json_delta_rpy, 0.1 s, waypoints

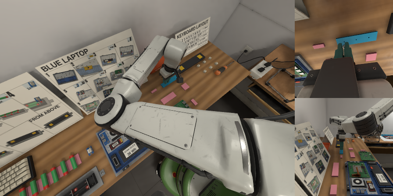R 691 -119 48, 0 0 -100, 0 -100 0, 7. Base. Head -35 68. Camera 489 162 569, 31 -22 -93, -57 -82 0

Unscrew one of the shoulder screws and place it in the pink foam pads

{"arm": {"position": {"x": 0.4, "y": -0.1, "z": 0.9}, "rotation": {"roll": 0.2, "pitch": 0.3, "yaw": 0.5}, "grip": 0.00}, "base": {"forward": 0.2, "left": 0.0, "turn_left": 0.0}, "head": {"pan": 0.7, "tilt": -0.2}}
